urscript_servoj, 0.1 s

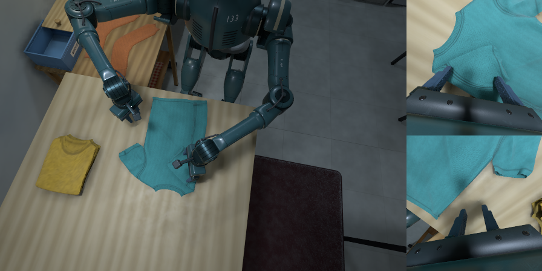R joints 104 45 -105 95 -81 83 -21, 492 -228 78, 1 0 -100, 93 -36 1, 35. L joints 85 15 -87 56 -87 71 -25, 622 43 38, 15 -30 -94, -91 -42 -1, 100. Torso joints 262. Base. Camera 774 118 884, -33 -6 -94, -28 96 4
servoj([1.8074, 0.7936, -1.8395, 1.6597, -1.4168, 1.4520, -0.3631]) # right
rq_move(174) # right
servoj([1.4879, 0.2592, -1.5251, 0.9843, -1.5150, 1.2348, -0.4408]) # left
rq_move(24) # left
set_torso([0.262])
set_base([0.000, 0.000, 0.0000])

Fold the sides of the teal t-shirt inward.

servoj([1.8170, 0.7793, -1.8529, 1.6291, -1.4046, 1.4478, -0.3304]) # right
rq_move(176) # right
servoj([1.5048, 0.2714, -1.5218, 1.0201, -1.5129, 1.2495, -0.4139]) # left
set_base([0.000, 0.000, 0.0002])
